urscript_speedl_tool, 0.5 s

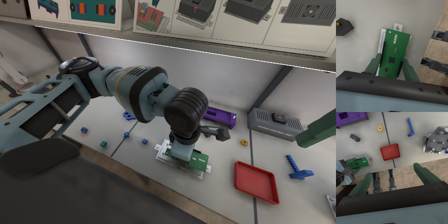R 277 163 63, 0 100 0, 92 0 -39, 110. L 62 373 141, 12 99 -5, -40 0 -92, 55. Base. Head 23 49. Camera 421, 0 75 66, 100 0 0

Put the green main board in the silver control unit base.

speedl(in_tool([0.000, 0.000, 0.000, 0.00, 0.00, 0.00]), a=5) # right
rq_move(0) # right
speedl(in_tool([-0.014, -0.002, 0.005, 0.00, 0.01, 0.00]), a=5) # left
rq_move(151) # left
set_base([0.000, 0.000, 0.000])
set_head([0.00, 0.00])
